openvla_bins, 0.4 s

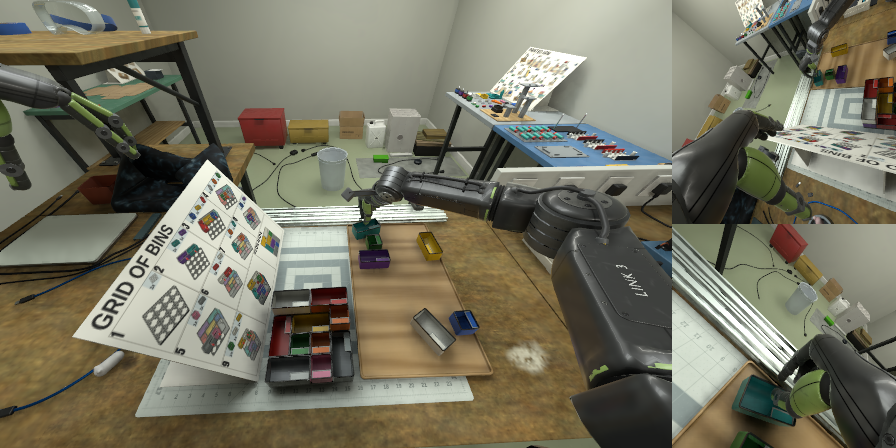R 91 -19 716, 0 72 70, -23 -68 70, 3, tips 15 34 124, 16 60 125, 6 43 74, -10 41 66, -21 39 59. L -350 -82 306, 0 72 69, -69 50 -52, 96, tips 15 12 123, 21 -106 124, 4 -106 125, -13 -107 122, -28 -104 102. Base. Camera 541, 0 -72 -69

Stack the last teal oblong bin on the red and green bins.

128 134 135 128 128 128 9 128 128 128 128 128 128 128 128 128 128 128 128 128 128 128 128 128 128 128 128 128 255 128 128 128 128 128 128 128 128 128 128 128 128 128 128 128 128 128 128
